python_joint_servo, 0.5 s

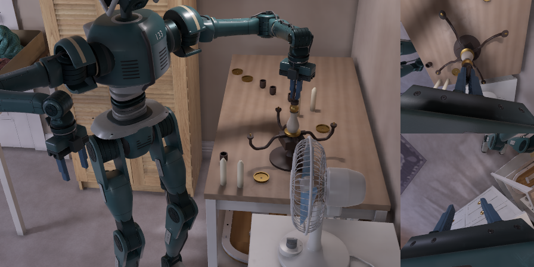R joints 79 95 -73 130 -88 89 -161, 316 -376 1082, 8 2 -100, -29 96 -1, 60. L joints 73 72 -62 101 87 -102 -42, 430 398 1092, 0 0 -100, 94 34 0, 8. Torso joints 486. Base. Camera 1464 -779 1940, -68 50 -54, 61 79 -3
right.servo_j([1.376, 1.655, -1.278, 2.276, -1.528, 1.554, -2.811])
right.gripper.move(0.060)
left.servo_j([1.268, 1.252, -1.078, 1.767, 1.520, -1.788, -0.741])
left.gripper.move(0.008)
torso.move(0.486)
base.move(0.000, 0.000, 0.000)

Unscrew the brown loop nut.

right.servo_j([1.371, 1.657, -1.284, 2.276, -1.534, 1.545, -2.813])
left.servo_j([1.241, 1.246, -1.044, 1.770, 1.509, -1.796, 0.281])
left.gripper.move(0.005)
torso.move(0.488)
